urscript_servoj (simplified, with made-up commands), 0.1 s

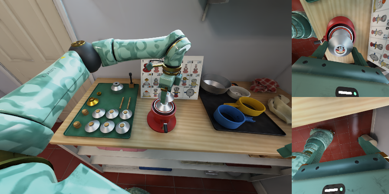R joints 95 71 -72 119 -131 132 -21, 400 -340 216, 0 0 -100, 37 -93 0, 110. L joints 105 22 -89 90 -121 116 115, 498 76 204, 0 0 -100, 100 -9 0, 76. Torso joints 327. Base. Head 23 43. Camera 147 32 508, 67 28 -68, 39 -92 0
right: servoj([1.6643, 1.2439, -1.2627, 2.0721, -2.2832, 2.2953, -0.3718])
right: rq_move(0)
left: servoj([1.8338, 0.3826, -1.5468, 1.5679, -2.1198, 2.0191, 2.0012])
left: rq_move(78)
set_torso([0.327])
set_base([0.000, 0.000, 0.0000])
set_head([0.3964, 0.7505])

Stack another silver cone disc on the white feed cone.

left: servoj([1.8059, 0.3850, -1.5517, 1.5729, -2.1339, 1.9936, 2.0156])
left: rq_move(92)
set_base([0.000, 0.000, -0.0005])
